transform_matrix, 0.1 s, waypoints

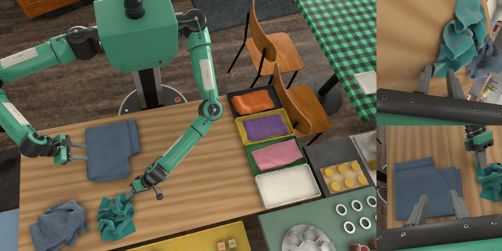R 501 -343 240, 0 57 -82, 100 -1 0, 42. L 683 -207 27, 19 -73 -65, 16 -63 76, 28. Base. Camera 933 -31 1293, -39 13 -91, 25 97 3
right matrix: 0.005 1.000 0.004 0.501 0.820 -0.006 0.573 -0.343 0.573 0.001 -0.820 0.240; gripper: 0.042
left matrix: 0.968 0.163 0.192 0.683 0.252 -0.633 -0.732 -0.207 0.003 0.757 -0.654 0.027; gripper: 0.028
base: 0.000 0.000 0.000

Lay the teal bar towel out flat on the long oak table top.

right matrix: -0.005 1.000 0.003 0.501 0.823 0.003 0.568 -0.343 0.568 0.005 -0.823 0.240
left matrix: 0.968 0.167 0.188 0.682 0.252 -0.640 -0.726 -0.207 -0.001 0.750 -0.661 0.027; gripper: 0.019
base: 0.000 -0.001 0.000
